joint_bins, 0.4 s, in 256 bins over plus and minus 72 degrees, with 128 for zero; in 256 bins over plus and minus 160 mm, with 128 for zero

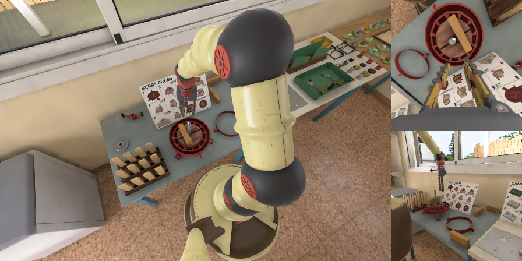R joints -2 2 32 104 1 42 25, 511 16 994, 0 1 -100, 41 91 1, 40. Torso joints 234. Base. Camera 35 168 1706, 44 -18 -88, -38 -93 0

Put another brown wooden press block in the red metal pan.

142 140 127 117 128 128 183 90 128 128 128 128
